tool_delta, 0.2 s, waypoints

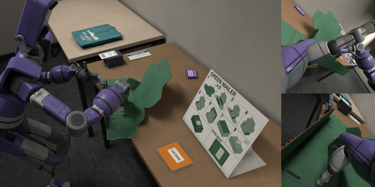R -166 1020 1344, 4 100 -2, -13 3 99, 96, tips 15 -12 123, 21 104 125, 2 110 124, -13 107 122. L -339 958 1487, 11 8 -99, -99 -3 -11, 79, tips 123 -11 37, 22 -106 124, 4 -104 126, -12 -107 122. Base. Camera 1818, -4 57 82, 100 7 0

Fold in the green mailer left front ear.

R501499505503501500500t500499500i500501500m501496501r500501500 L507484500501500490501t500501501i500500500m500498499r500500500 B500500500
